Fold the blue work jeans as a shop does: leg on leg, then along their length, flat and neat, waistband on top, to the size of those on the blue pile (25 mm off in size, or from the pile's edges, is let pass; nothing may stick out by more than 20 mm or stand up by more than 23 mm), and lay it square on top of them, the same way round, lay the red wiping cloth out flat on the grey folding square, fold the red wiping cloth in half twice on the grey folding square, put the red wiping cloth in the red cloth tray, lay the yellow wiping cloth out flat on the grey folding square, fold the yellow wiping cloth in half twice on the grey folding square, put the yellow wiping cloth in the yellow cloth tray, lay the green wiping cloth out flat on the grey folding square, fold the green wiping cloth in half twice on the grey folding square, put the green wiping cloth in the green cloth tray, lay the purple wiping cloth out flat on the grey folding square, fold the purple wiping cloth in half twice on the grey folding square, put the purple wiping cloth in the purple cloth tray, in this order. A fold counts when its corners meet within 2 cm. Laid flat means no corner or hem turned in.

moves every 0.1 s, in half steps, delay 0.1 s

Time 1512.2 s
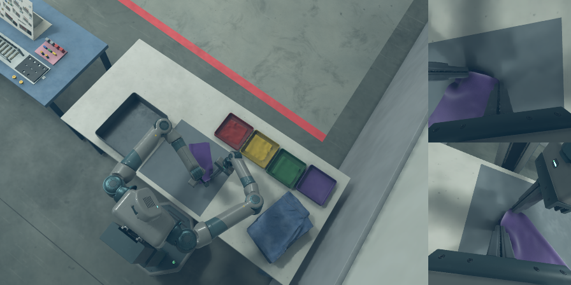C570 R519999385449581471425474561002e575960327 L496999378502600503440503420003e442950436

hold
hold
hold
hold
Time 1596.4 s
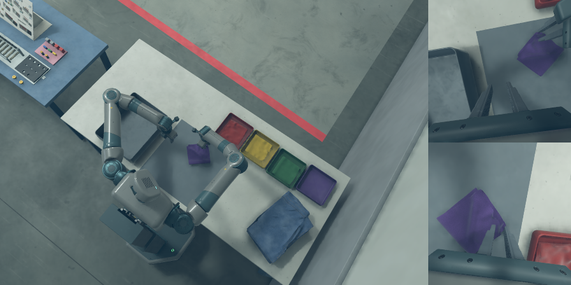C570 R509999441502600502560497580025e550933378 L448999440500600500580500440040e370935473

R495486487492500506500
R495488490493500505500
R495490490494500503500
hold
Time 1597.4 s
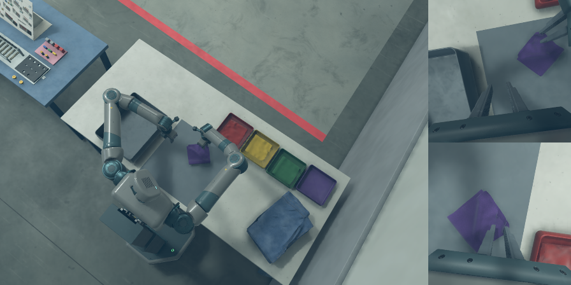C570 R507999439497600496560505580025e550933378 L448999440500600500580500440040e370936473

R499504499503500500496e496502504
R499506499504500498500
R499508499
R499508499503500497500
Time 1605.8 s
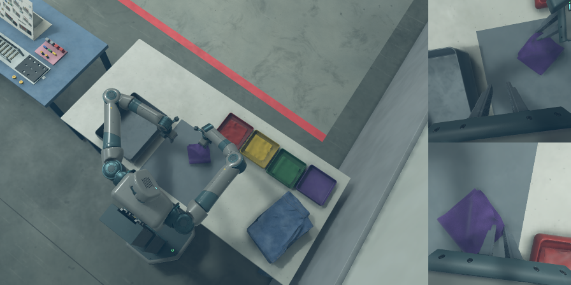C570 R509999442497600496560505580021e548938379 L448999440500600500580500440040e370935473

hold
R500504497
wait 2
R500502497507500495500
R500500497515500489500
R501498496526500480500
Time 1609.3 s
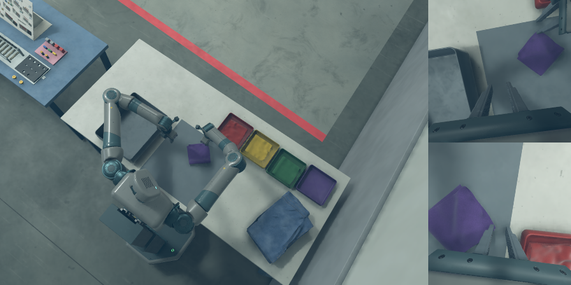C570 R515999449503600504560495580034e548936380 L448999440500600500580500440040e370935473

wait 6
R501498499500500500503
R503494500500500500506
R503488500
R501482501501500499505
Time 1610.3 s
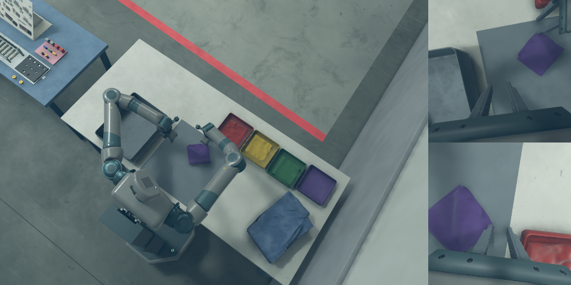C570 R515999449503600504560495580040e548936380 L448999440500600500580500440040e370935473

R501476501
R501476499501500499504
R498478496
R498484493
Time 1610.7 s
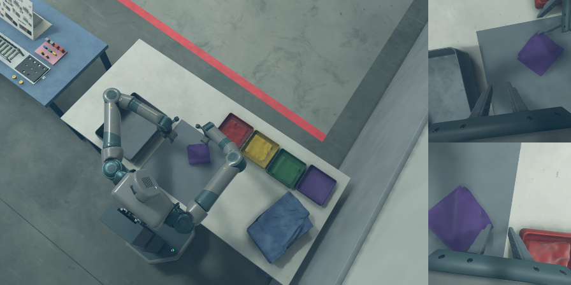C570 R515999449503600505560494580049e548934380 L448999440500600500580500440040e370935473

R495490490499500501500
R492494488e496498502
R486500482496500504500
R485506478494500503506
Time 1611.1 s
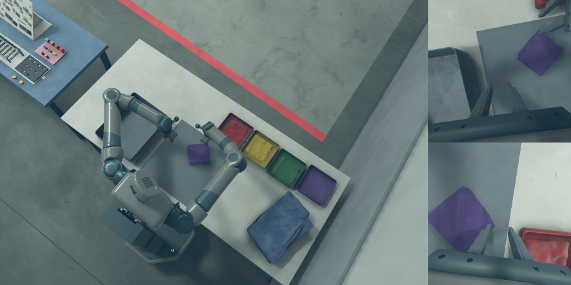C570 R515999448503600504560495580049e548933379 L448999440500600500580500440040e370935473

R485508478493500505500
R486510479493500505496
R489514482493500505500
R492516488496500504500
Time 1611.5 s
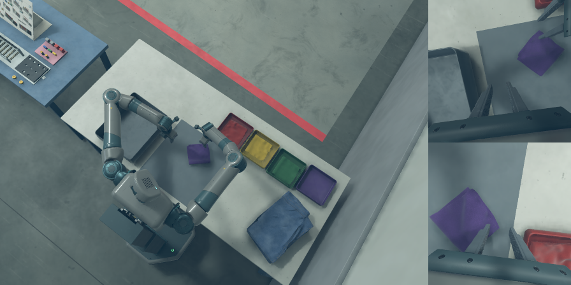C570 R512999446501600501560499580051e548933379 L448999440500600500580500440040e370936473

R495518490496500504500
R497518494
R500516494497500503500
R500514494499500501503
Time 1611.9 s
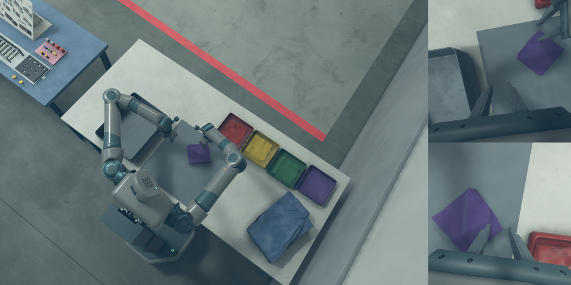C570 R511999444499600499560502580051e548936379 L448999440500600500580500440040e370936473

R500508494499500501503
R501504496500500500503
R501504496500500500496
hold
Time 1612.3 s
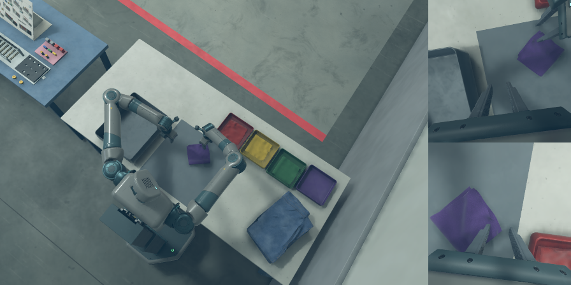C570 R511999444498600498560503580054e548938380 L448999440500600500580500440040e370936473

hold
hold
hold
R500504497500500500497
R501504496500500500493
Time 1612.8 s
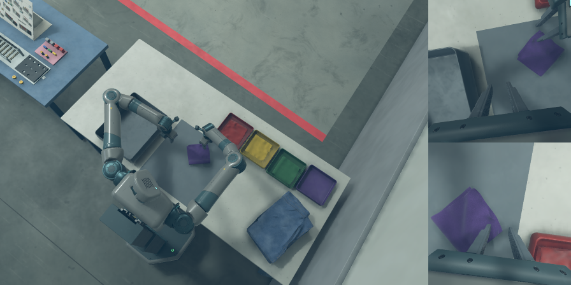C570 R511999444498600497560504580050e548938380 L448999440500600500580500440040e370936473

R500504494499500501500
R500504494497500500497
R497506492496500502500
R495506493496500502497
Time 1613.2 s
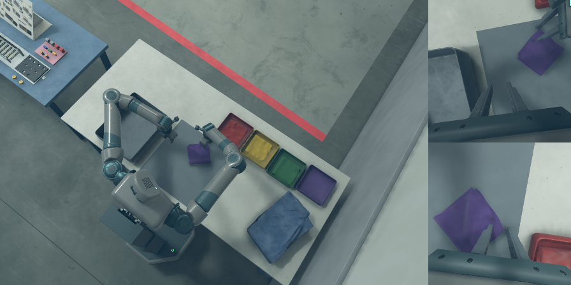C570 R511999444497600496560505580040e548938380 L448999440500600500580500440040e370936473

R495506490
hold
R495508490499500501500
R495508490497500503496
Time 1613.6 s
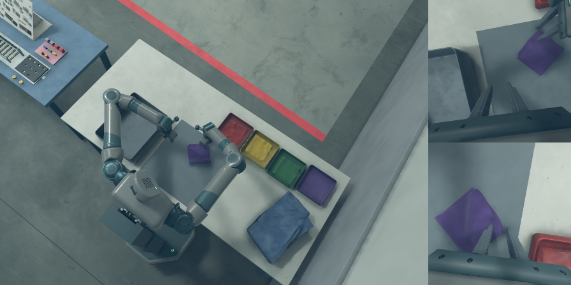C570 R511999443496600495560506580038e548939380 L448999440500600500580500440040e370936473

R494508489
R495508490497500503497
hold
R495508490496500502497
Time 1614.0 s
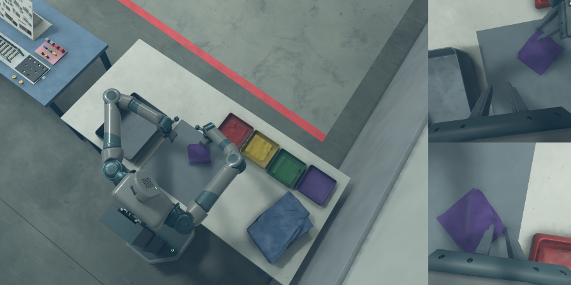C570 R510999443496600495560507580031e548939380 L448999440500600500580500440040e370936473

hold
R495508490496500502497
R494508489
hold
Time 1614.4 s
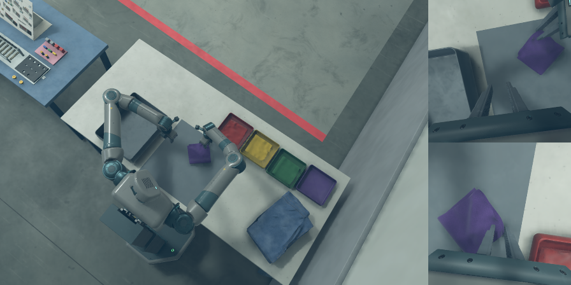C570 R510999443495600494560508580026e548939380 L448999440500600500580500440040e370936473

R494506489
R494506489497498503497
R492506488494498503508
R494506489494500503497
hold
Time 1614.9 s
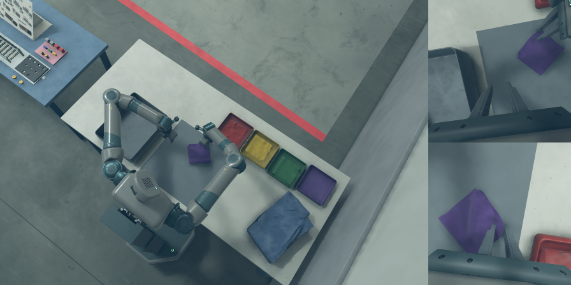C570 R510999442495600493560509580025e548939380 L448999440500600500580500440040e370936473

hold
hold
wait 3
R495508490497498503497
R495506490497498503496
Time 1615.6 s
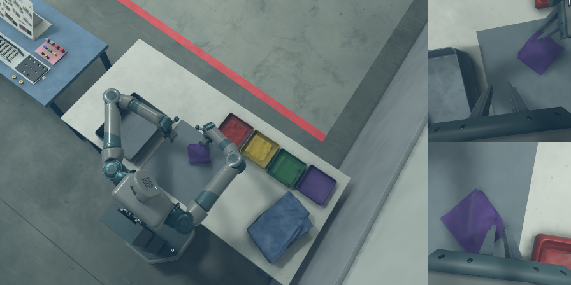C570 R509999442494600492560510579022e548940380 L448999440500600500580500440040e370936473

R495506490
R494506489494500503500
hold
R494506489494500503497
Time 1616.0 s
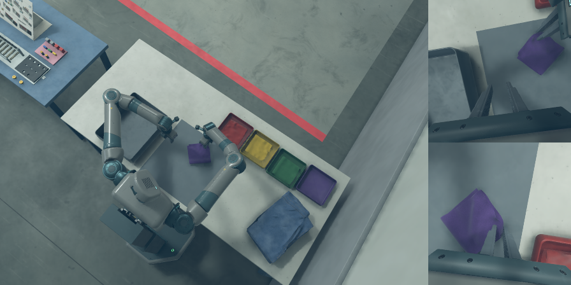C570 R509999442493599491560511580018e548940380 L448999440500600500580500440040e370936473

R494506489494500503500
R495506490496500504500
R495506490493498505497
R495508490
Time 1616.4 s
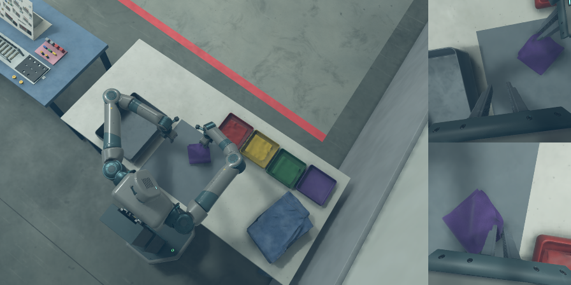C570 R509999441492599490560513579016e548941380 L448999440500600500580500440040e370936473

hold
hold
hold
R495508490497500503500
R495508490497500503497
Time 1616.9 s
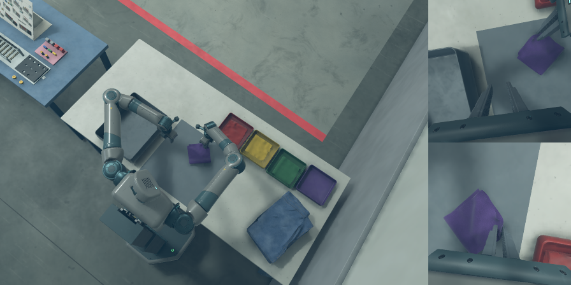C570 R509999441491599488559515579014e548941380 L448999440500600500580500440040e370936473

hold
R494508492496500502500
hold
R495508490494500503497
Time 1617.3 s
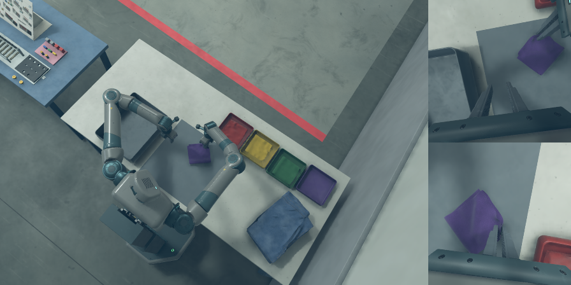C570 R509999441490599487559516579011e548942380 L448999440500600500580500440040e370936473

hold
R495508490
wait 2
R494508489
hold
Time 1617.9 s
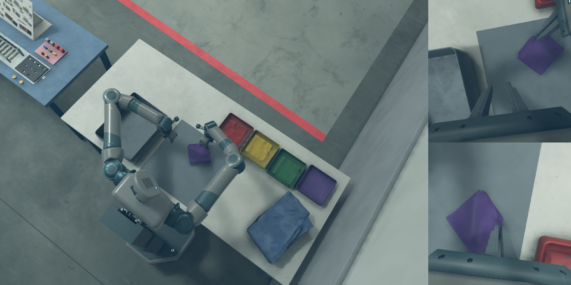C570 R508999441490598486559517579007e548942380 L448999440500600500580500440040e370936473

hold
hold
R494508489497498503497
hold
R495506490
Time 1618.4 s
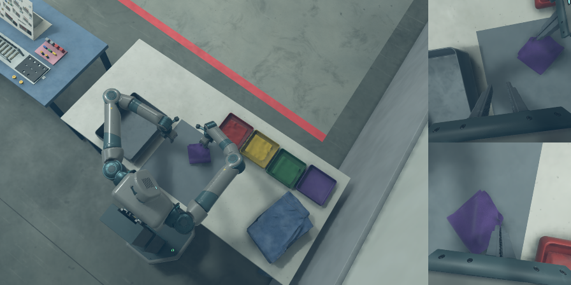C570 R508999440489598486559518579003e548942380 L448999440500600500580500440040e370936473

R497506492
R497506492
R498506490499500499490
hold
hold
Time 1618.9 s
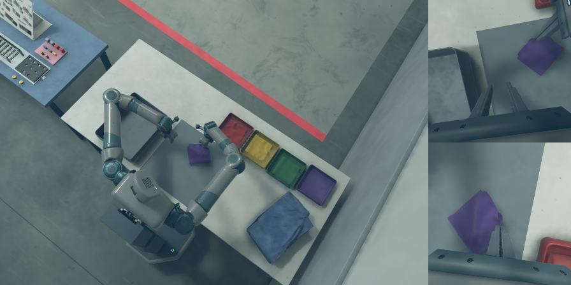C570 R507999440488598485559519579003e548943380 L448999440500600500580500440040e370936473

R500506494500500500500
R500504494
hold
hold
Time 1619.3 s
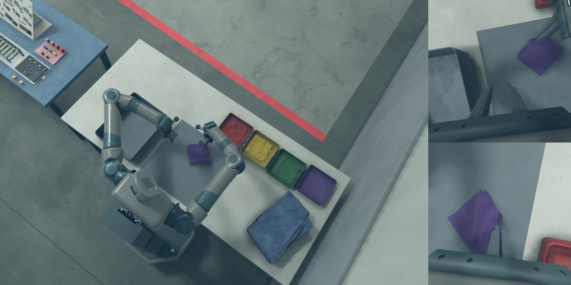C570 R507999439489598485559519579003e548942380 L448999440500600500580500440040e370936473

hold
R500500494
R501496496497500500500
R501488496496500502500
R501480496494500503500
R501474496e497490503 Le503502500
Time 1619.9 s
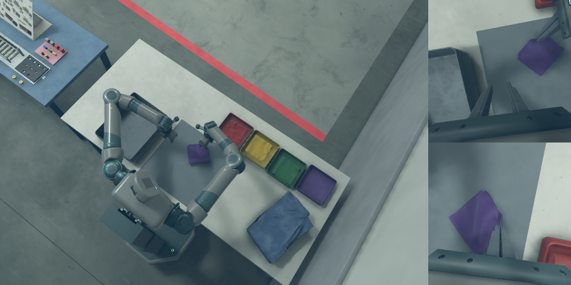C570 R507999439488598484559520578003e548942380 L448999440500600500580500440040e370936473

R500470494497500503500
R497466494
R494464492497500503500
R492460490
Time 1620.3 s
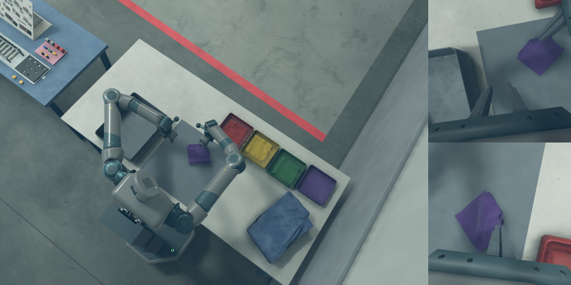C570 R507999439487597482558522578003e548940380 L448999440500600500580500440040e370936473

R492462488
R494466489
R495474490499500501500
R498482493
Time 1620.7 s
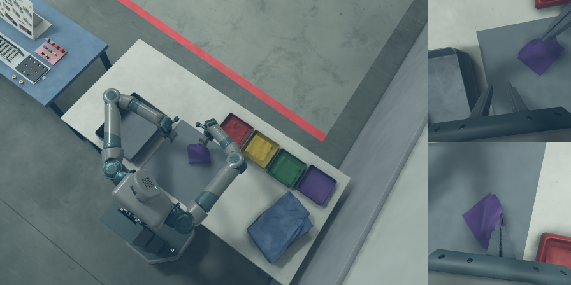C570 R506999437486597481558523578003e549937379 L448999440500600500580500440040e370936473

hold
hold
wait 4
R498488493501500499500
R494478489e500480497
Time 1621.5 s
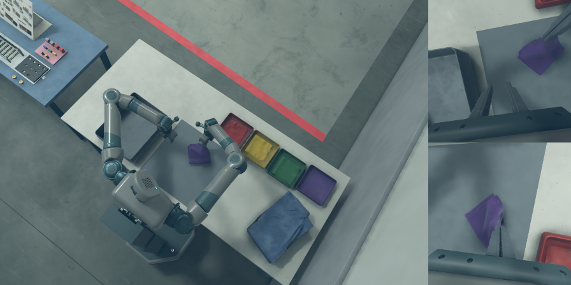C570 R506999437485597481558524578003e550936378 L448999440500600500580500440040e370936473

R488458481503502497500
R485442472503502497500
R482426470503504497500
R483420468506504497500e512438478
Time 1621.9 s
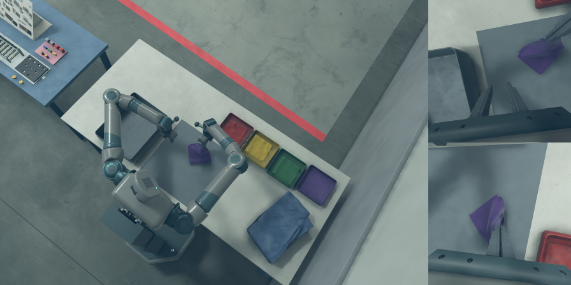C570 R504999435487597482559522578003e550931377 L448999440500600500580500440040e370936473

R486418471506504497500
R488418475506506497500
R490420478503510497500
R493422478503516497500
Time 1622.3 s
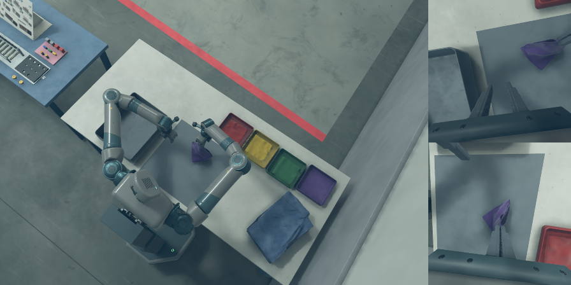C570 R502999431488598485561519577003e552921373 L448999440500600500580500440040e370936473

R498422479503520497500e506442473
R502422477504522496500
R506426478504526496500
R507432477504528496500
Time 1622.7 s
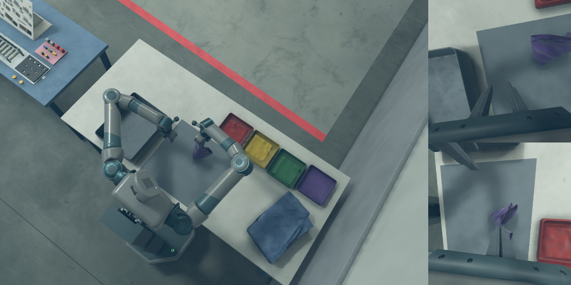C570 R501999428489599488568516571003e554912368 L448999440500600500580500440040e370936473

R512444481504530496500
R518454484504532496500
R525464485503534497500
R532468483501538499500e514472467
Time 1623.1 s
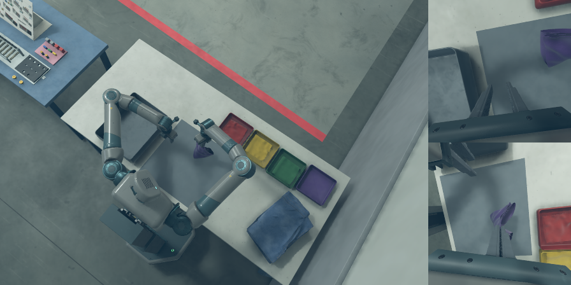C570 R503995425490599492579513560003e555904363 L448999440500600500580500440040e370936473

R539472481500542500500
R546474480499546499500
R551476479499548499500
R557476479500550497500
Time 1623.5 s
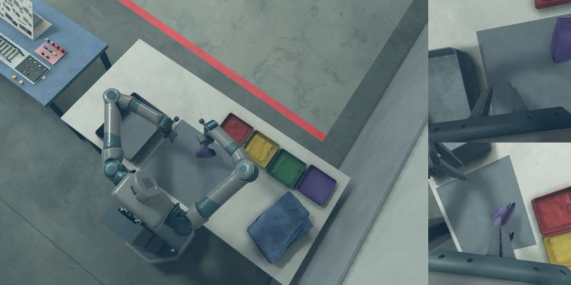C570 R508991423489599495590512542003e558899357 L448999440500600500580500440040e370936473

R563476479501552499500
R568480476501554499500e526482445
R574482475501554499500
R575486477499552499500
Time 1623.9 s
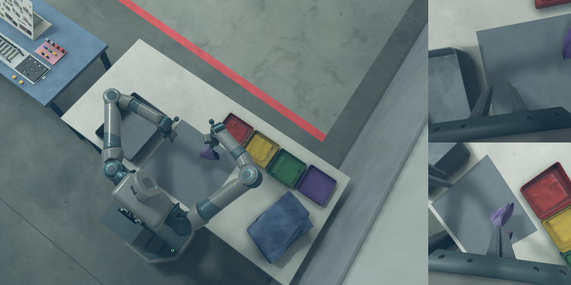C570 R517987420489599498598511516003e562896348 L448999440500600500580500440040e370936473

R576488480499552499500
R577490481499550499500e519492455
R577492481500550497500
R578492479501548499500
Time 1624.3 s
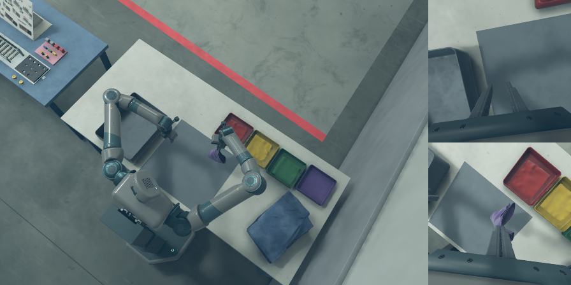C570 R529986417489599501599511488003e566895340 L448999440500600500580500440040e370936473

R584494479501548499500
R592496479501548499500
R600496480500550500500e532530453
R607496481499552499500
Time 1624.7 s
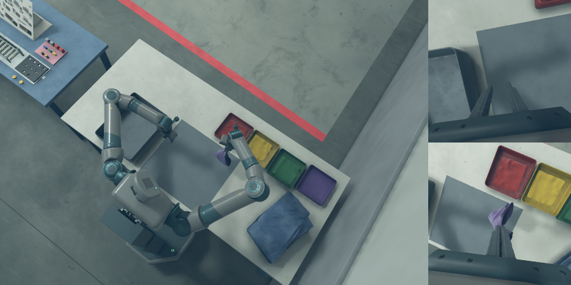C570 R542985414490599504592510463003e569894332 L448999440500600500580500440040e370936473

R612498481499554499500
R620498482500554497500e532542459
R621498483501554499500
R622498482501552499500
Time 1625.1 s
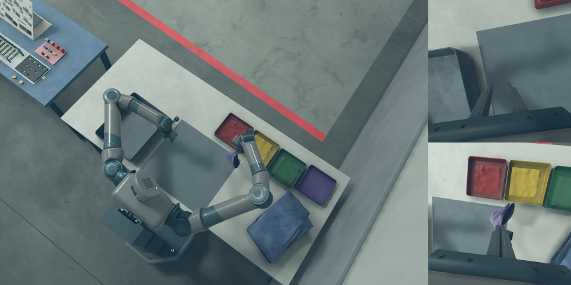C570 R559984411492599506578510438003e574899324 L448999440500600500580500440040e370936473

R622496482501552499500
R621498480499550499500
R614498482499548499500e515530487
R610498484500544500500
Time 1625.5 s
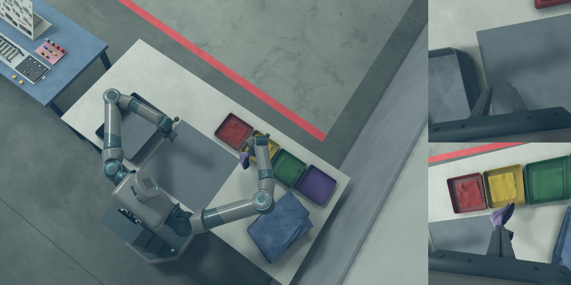C570 R578984409494599508558510419003e578904319 L448999440500600500580500440040e370936473

R600498483501540499500
R590500485501536499500
R577498487500532497500
R565498489500526497500
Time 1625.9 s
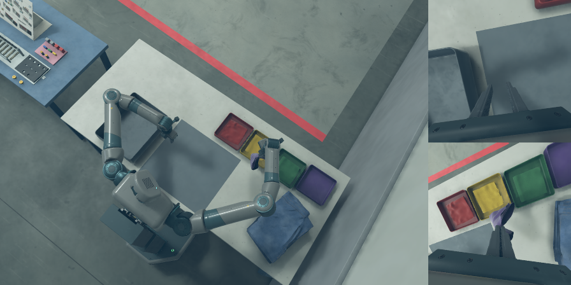C570 R595985406495599509538510408003e580908317 L448999440500600500580500440040e370936473

R548498492500520497500
R532498494
R518498495500508500500
hold
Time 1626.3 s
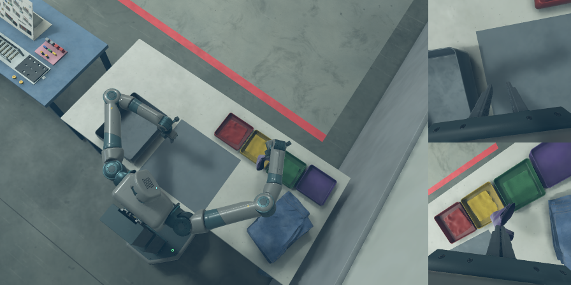C570 R603985405498600510527510404003e580909317 L448999440500600500580500440040e370936473

hold
hold
hold
hold
